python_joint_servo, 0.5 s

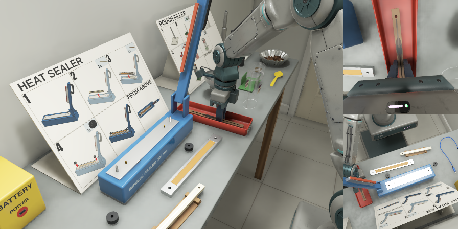R joints 35 29 -2 103 2 48 -40, 464 -297 17, 0 0 -100, 5 -100 0, 15. Torso joints 404. Camera 204 443 544, 43 -71 -55, -85 -52 0
arm.servo_j([0.604, 0.507, -0.040, 1.805, 0.027, 0.831, -0.706])
arm.gripper.move(0.015)
torso.move(0.404)

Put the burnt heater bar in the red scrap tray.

arm.servo_j([0.604, 0.506, -0.040, 1.806, 0.026, 0.830, -0.705])
arm.gripper.move(0.028)
